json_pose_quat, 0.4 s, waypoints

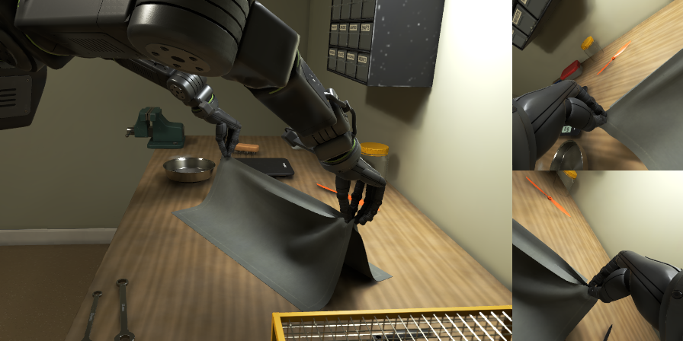R 435 -517 130, 1 -1 -100, 95 -31 1, 0, tips 12 30 105, 17 40 105, 3 38 106, -10 39 103, -23 40 92. L 565 -107 131, 2 0 -100, -95 31 -2, 0, tips 11 -32 104, 17 -38 104, 3 -41 106, -10 -39 103, -23 -40 92. Camera -202 -826 426, 74 60 -31, 64 -77 3
{"right": {"position": [0.435, -0.517, 0.130], "rotation": [0.006, 0.808, 0.589, 0.003], "gripper": 0.000, "thumb": [0.012, 0.030, 0.105], "index": [0.017, 0.040, 0.105], "middle": [0.003, 0.038, 0.106], "ring": [-0.010, 0.039, 0.103], "little": [-0.023, 0.040, 0.092]}, "left": {"position": [0.565, -0.107, 0.131], "rotation": [0.005, -0.589, 0.808, -0.006], "gripper": 0.000, "thumb": [0.011, -0.032, 0.104], "index": [0.017, -0.038, 0.104], "middle": [0.003, -0.041, 0.106], "ring": [-0.010, -0.039, 0.103], "little": [-0.023, -0.040, 0.092]}}

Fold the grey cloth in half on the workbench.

{"right": {"position": [0.513, -0.519, 0.194], "rotation": [0.004, 0.784, 0.620, 0.005], "thumb": [0.013, 0.041, 0.101], "index": [0.017, 0.035, 0.103], "middle": [0.003, 0.035, 0.104]}, "left": {"position": [0.613, -0.102, 0.195], "rotation": [0.005, -0.617, 0.787, -0.005], "thumb": [0.013, -0.042, 0.101], "index": [0.017, -0.035, 0.103], "middle": [0.003, -0.037, 0.104]}}
